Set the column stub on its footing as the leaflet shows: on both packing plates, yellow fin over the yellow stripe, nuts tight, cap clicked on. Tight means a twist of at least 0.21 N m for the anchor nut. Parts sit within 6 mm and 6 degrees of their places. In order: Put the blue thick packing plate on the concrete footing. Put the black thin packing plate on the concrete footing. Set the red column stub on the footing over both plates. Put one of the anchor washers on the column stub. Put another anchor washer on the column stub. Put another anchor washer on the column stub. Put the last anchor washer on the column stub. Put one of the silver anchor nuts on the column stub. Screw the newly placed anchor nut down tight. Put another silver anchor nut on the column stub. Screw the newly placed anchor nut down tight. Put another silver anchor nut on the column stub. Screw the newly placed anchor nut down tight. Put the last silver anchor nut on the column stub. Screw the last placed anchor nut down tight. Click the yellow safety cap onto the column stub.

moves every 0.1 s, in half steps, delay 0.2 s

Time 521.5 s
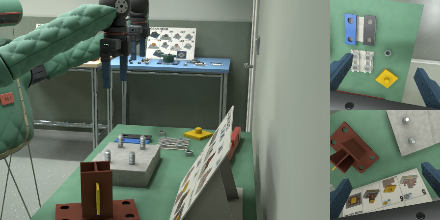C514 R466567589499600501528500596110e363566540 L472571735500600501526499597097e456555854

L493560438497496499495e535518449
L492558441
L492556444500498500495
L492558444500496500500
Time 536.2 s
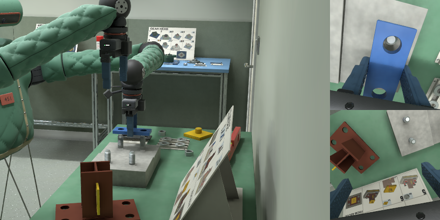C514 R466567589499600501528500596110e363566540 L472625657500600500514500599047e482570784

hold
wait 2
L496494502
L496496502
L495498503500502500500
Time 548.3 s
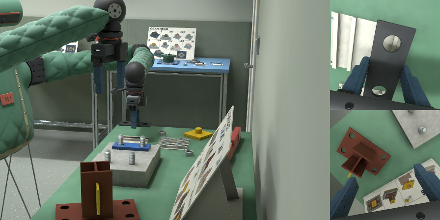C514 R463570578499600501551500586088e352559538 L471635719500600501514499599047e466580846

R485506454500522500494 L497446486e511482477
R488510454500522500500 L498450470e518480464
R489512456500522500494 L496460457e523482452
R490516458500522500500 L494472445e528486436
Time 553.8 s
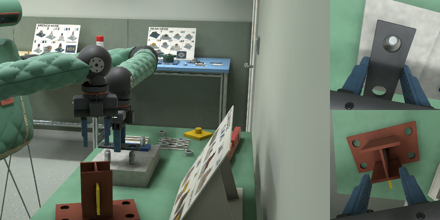C514 R456601553500600501598500522044e334569531 L465625614500600500514500599047e476569742

L497502504
L498504505
L497506504
L497506504
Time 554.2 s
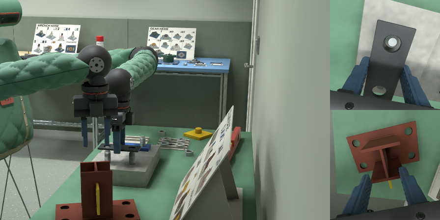C514 R456601553500600501598500522044e334569531 L465626614500600500514500599047e476570742

L497506504
L497506504
L497506504
L499504503
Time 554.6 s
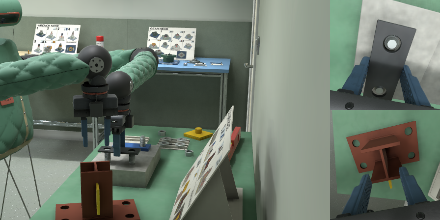C514 R456601553500600501598500522044e334569531 L465629615500600500514500599047e477572742

L499506503
L499506503
L499506503
L499506503
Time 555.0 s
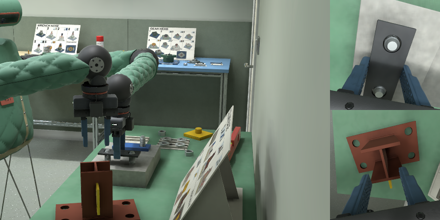C514 R456601553500600501598500522044e334569531 L465631615500600500514500599047e477573742

L498508501
L498506501
L499506503
L497506504
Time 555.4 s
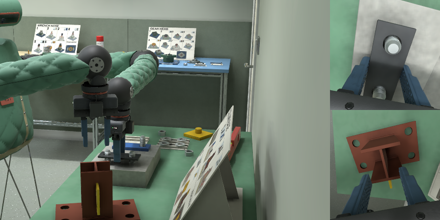C514 R456601553500600501598500522044e334569531 L465633615500600500514500599047e477574742

L497504504
L498502501
L498502501
hold
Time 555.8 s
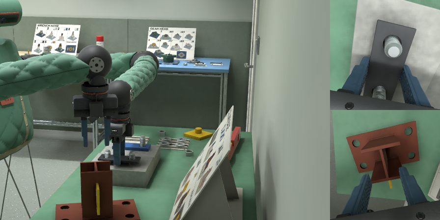C514 R456601553500600501598500522044e334569531 L465635615500600500514500599047e477575742

hold
L499496503
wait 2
L497496504500500500514
L497496504500500500512
hold
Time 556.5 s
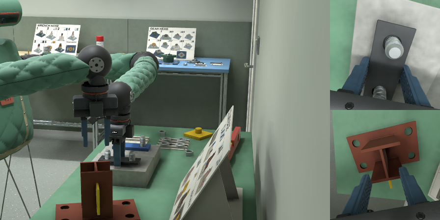C514 R456601553500600501598500522044e334569531 L465636615500600500514500599047e477576742

hold
hold
hold
hold
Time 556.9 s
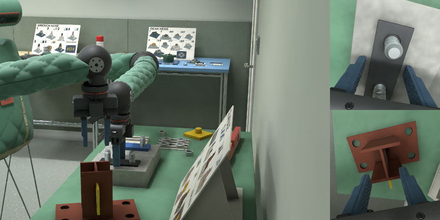C514 R456601553500600501598500522044e334569531 L465636615500600500514500599059e477576742

hold
L499492503
L499484503
L499474503
L497466504
L498452505
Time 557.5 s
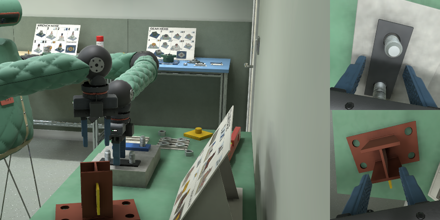C514 R456601553500600501598500522044e334569531 L465635615500600500514500599059e477575742

L501442511
L507444528
L515452551
L526468572
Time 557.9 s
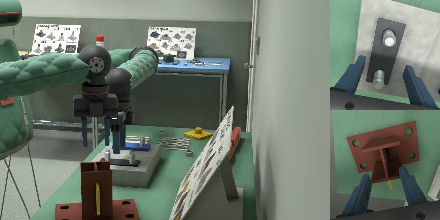C514 R456601553500600501598500522044e334569531 L465625616500600500515500599059e477570743

L531486583499500498500e515498569
L535496586498500496500
L536496585500500496500
R498500501 L535498583500500496500
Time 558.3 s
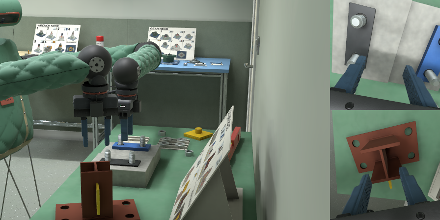C514 R457601553500600501598500522044e334569531 L472620634501600499514501599059e480567761

R498504501500500500497 L536500585499500494500
R498508501 L536502589499500494500
R498512501 L534502588499500494500
R497520499 L535500587501500493500e499504572
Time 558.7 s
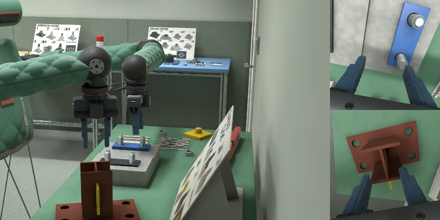C514 R456602553500600501598500522041e333569531 L479620649505600499515500599059e481567775

R496524497500502500497 L537498587501500493497e496502572
R496528497 L537496587499500494500e493504575
R497528499 L534498588500500496500
R498530501 L535498590499500494500
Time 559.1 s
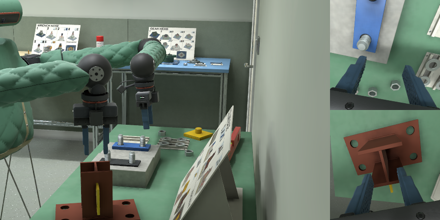C514 R456607552500600501598500521038e333571531 L487621668510599498515500599056e481567794

R500526500499500498496 L533498587499500494500
R498528501e512506501 L533500587499500494500
R496528502e510500502 L531506583499500494500
R499526503e514504502 L526528570499500494500
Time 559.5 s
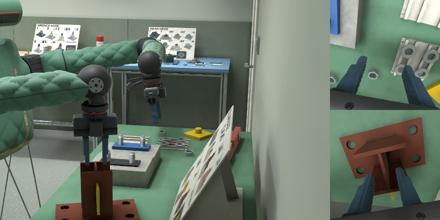C514 R456614551500600501598500521034e332573530 L495621686514599497515500599056e478568813

R499526503500500500496 L518552549500500496500
R498528501 L511560526500500496500
R498530501 L505558509500500496500e504526495
R498522501 L501546502
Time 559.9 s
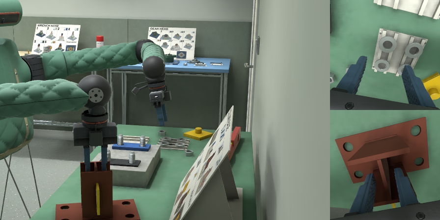C514 R456621551500600501598500521030e331574530 L500629699518598497515500599056e474572826

R499516503 L499534503
R499508503 L499520503
R499504503 L499512503
L499504503
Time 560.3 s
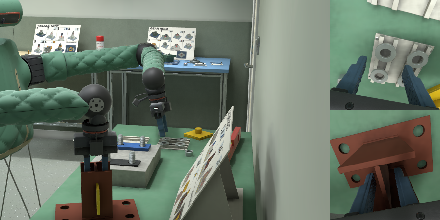C514 R456626551500600501598500521030e331576530 L500639699520598497515500599056e474577827

hold
L498498501
hold
hold
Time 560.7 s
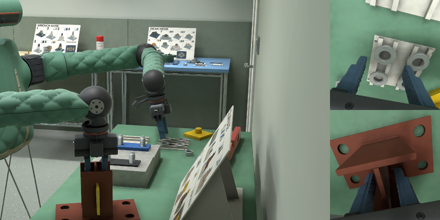C514 R456627551500600501598500521030e331576530 L500640699520598497515500599056e474578827

hold
R497496504498500501484
hold
hold
hold
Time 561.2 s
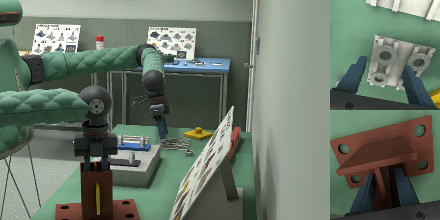C514 R456627551500600501598500521024e331576530 L500640699520598497515500599056e474578827

R499496503500500500486
hold
hold
hold
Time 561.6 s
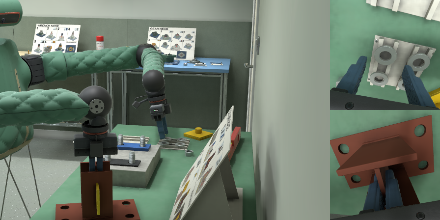C514 R456627551500600501598500521005e331576530 L500640699520598497515500599056e474578827

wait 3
R499494503
R499490503
R499488503
R499482503
R499478503
R499474503
R499470503
R499464503
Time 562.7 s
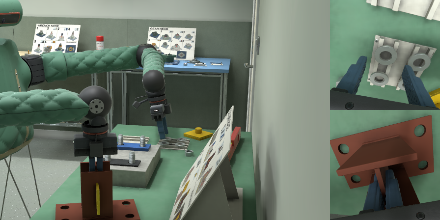C514 R456627551500600501598500521005e331576530 L501640699520598497515500599056e474578827

R497460504
R497456504
R498456505
hold
